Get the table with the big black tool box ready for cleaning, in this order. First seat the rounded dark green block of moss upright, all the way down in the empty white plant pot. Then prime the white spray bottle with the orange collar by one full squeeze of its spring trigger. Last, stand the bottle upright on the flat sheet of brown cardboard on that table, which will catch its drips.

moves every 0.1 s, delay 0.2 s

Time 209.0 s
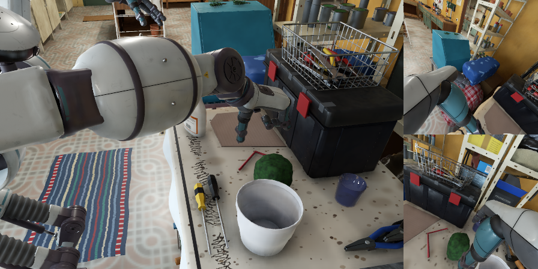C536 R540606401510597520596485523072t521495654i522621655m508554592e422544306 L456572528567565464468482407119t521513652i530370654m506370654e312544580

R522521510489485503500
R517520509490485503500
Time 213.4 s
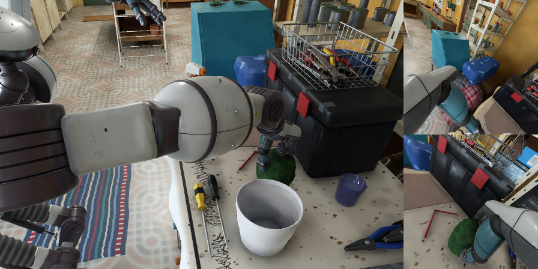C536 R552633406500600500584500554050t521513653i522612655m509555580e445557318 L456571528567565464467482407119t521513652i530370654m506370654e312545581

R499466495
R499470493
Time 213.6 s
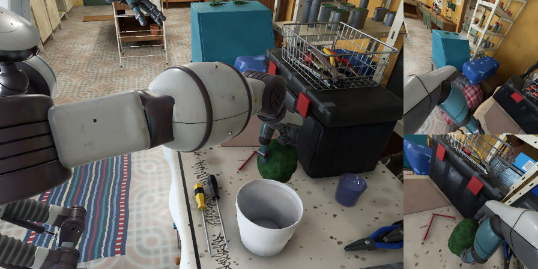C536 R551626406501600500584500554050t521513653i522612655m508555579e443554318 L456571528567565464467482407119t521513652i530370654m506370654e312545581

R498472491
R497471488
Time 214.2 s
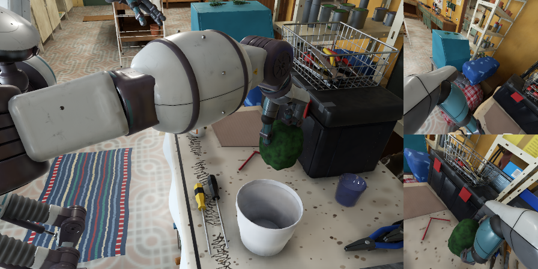C536 R549605399500600500584500554051t521513653i522612655m508556578e438551315 L455571528567565464467482407119t521513652i530370654m506370654e312545581

R492485474
R492489472
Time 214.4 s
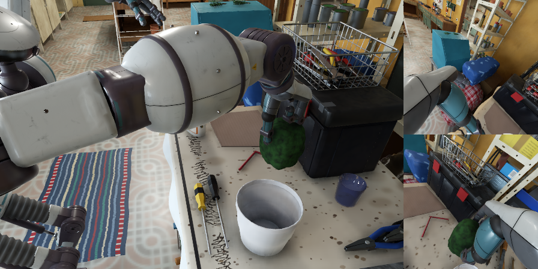C536 R548601394500600500584500554051t521513653i522612655m508556578e435551312 L455571528567565464467482407119t521513652i530370654m506370654e312545581

R492493471
R491496470
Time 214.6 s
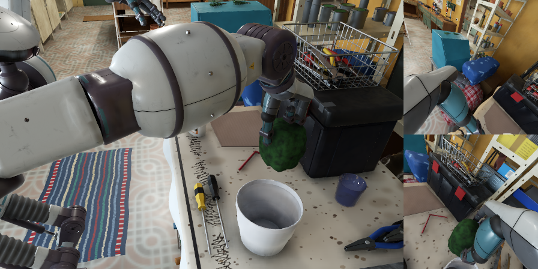C536 R546598388500600500584499554051t521513653i522612655m508556578e432551308 L456571528567565464467482407119t521513652i530370654m506370654e312545581

R491499469
R491500467
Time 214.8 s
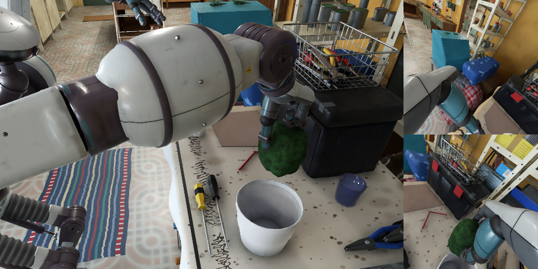C536 R544597382501600500584499554051t521513653i522612655m508556578e430552305 L455571528567565464467482407119t521513652i530370654m506370654e312545581

R491501467
R492502472
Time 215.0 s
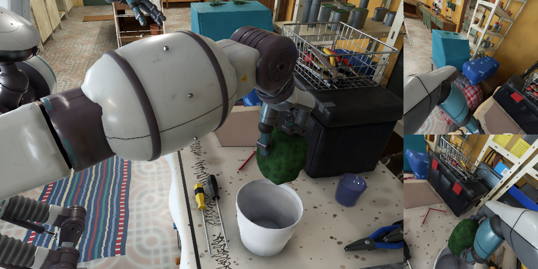C536 R543597377501600500584499554051t521513653i522612655m508556578e426554300 L456571528567565464467482407119t521513652i530370654m506370654e312545581

R494502479
R497501488
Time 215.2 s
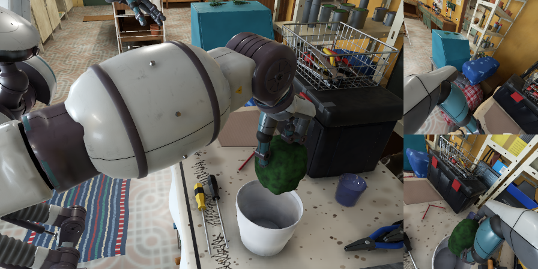C536 R541597368501600500584499554051t521513653i522612655m508556578e423557296 L455571528567565464467482407119t521513652i530370654m506370654e312545581

hold
R500500500
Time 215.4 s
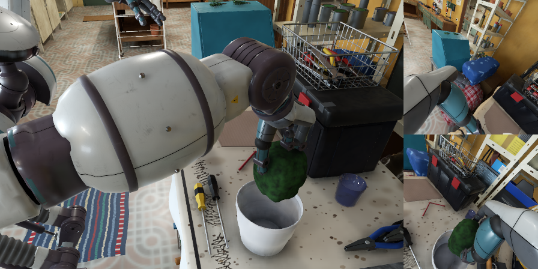C536 R539598364500600500584499554051t521513653i522612655m508556578e421559293 L455571528567565464467482407119t521513652i530370654m506370654e312545581

hold
R500501500500501500500
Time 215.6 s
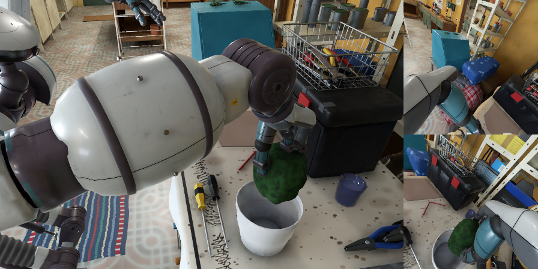C536 R539598364500600500584500554051t521513653i522612655m508556578e420559293 L456571528567565464467482407119t521513652i530370654m506370654e312545581

R498509499
R496520499
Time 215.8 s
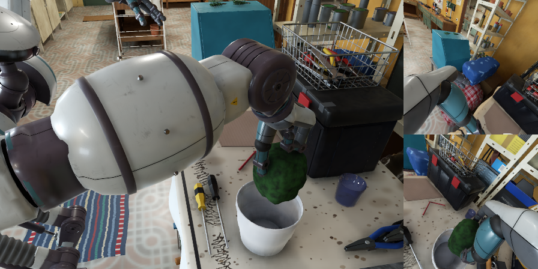C536 R539598364500600500584500554051t521513653i522612655m508556578e420559293 L456571528567565464467482407119t521513652i530370654m506370654e312545581

R496533499
R498541499
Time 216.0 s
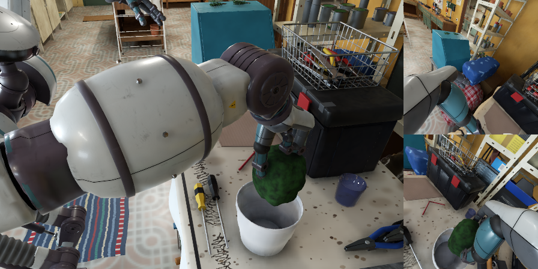C536 R539600363500600500585500553051t521513653i522612655m508556578e420560292 L455571528567565464467482407119t521513652i530370654m506370654e312545581

R499544499
R500543500
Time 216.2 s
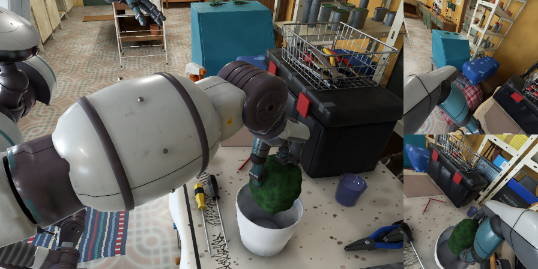C536 R538608363500600500585500553051t521513653i522612655m508556578e420562290 L455571528567565464467482407119t521513652i530370654m506370654e312545581

R499540500
R499536500
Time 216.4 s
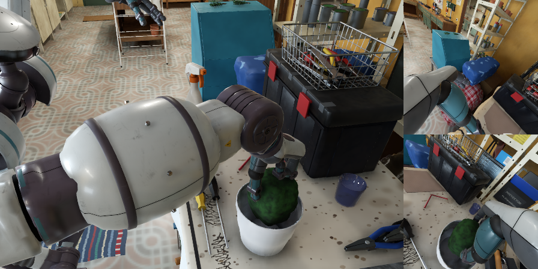C536 R538617363500600500585500553051t521513653i522612655m508556578e420565289 L456571528567565464467482407119t521513652i530370654m506370654e312545581

R500532500
R500529500
